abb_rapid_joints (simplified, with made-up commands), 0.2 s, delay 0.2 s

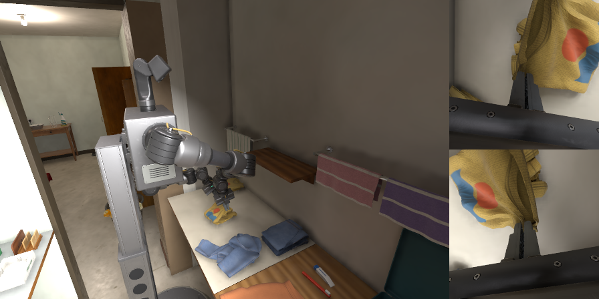R joints 65 -9 -117 81 -52 -33 84, 408 84 111, 21 17 -96, 98 1 22, 3. L joints -14 0 -1 113 -15 -73 -70, 405 216 113, 43 -9 -90, -90 -9 -42, 2. Torso joints 932. Base. Camera 0 -971 874, 34 88 -33, 92 -38 -5
T_ROB_R: MoveAbsJ [65.1,-8.7,-116.6,80.7,-52.1,-32.7,83.7], v10, fine, tool0;
T_ROB_R: g_MoveTo 3.5;
T_ROB_L: MoveAbsJ [-14.1,-0.4,-0.7,113.1,-14.6,-73.0,-70.5], v10, fine, tool0;
T_ROB_L: g_MoveTo 1.9;
Set_torso [932.2];
Set_base [0.0,0.0,0.0];

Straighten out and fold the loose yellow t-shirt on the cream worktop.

T_ROB_R: MoveAbsJ [68.2,-9.6,-114.7,89.4,-59.2,-40.1,92.6], v200, fine, tool0;
T_ROB_R: g_MoveTo 0.0;
T_ROB_L: MoveAbsJ [-19.2,5.1,-8.5,122.3,-0.1,-69.3,-73.6], v200, fine, tool0;
T_ROB_L: g_MoveTo 0.0;
